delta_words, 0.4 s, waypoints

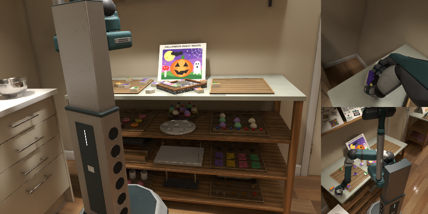R -610 377 1705, -29 95 -14, -18 8 98, 38, tips 15 20 124, 21 73 125, 4 73 125. Base. Camera 402, -2 31 95, 100 6 0

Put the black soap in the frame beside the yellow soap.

R right 10 up 50 tipaway 0 close 14t501507499i500496499m500499500 B500500499
